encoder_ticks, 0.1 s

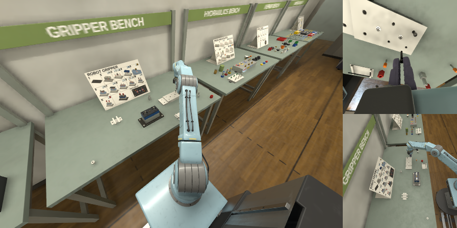R joints 40 63 9 43 -34 88 -91, 616 -426 92, 0 0 -100, 53 -85 0, 7. Torso joints 458. Base. Camera 2 135 665, 54 -42 -73, -62 -78 0
2508,2768,2152,2542,1658,3047,1009,7,458,0,0,2048

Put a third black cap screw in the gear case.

2502,2688,2161,2682,1682,2974,1068,0,458,0,0,2048
